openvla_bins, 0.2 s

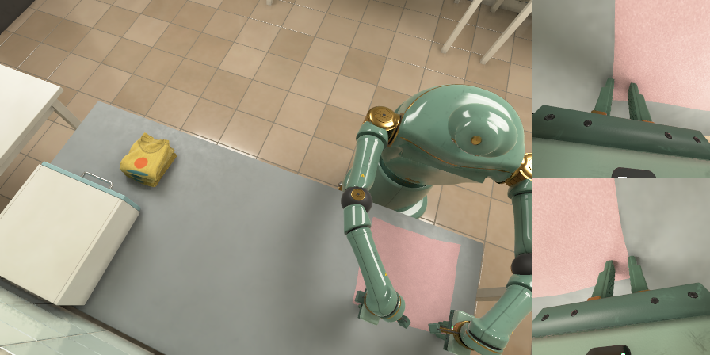R 310 395 962, 4 38 93, -38 86 -33, 22. L 538 468 927, 3 38 93, 40 -85 34, 23. Base. Camera 1060, -2 -39 -92

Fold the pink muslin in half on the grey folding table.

127 129 130 128 128 128 51 128 129 130 130 129 128 54 128 128 128
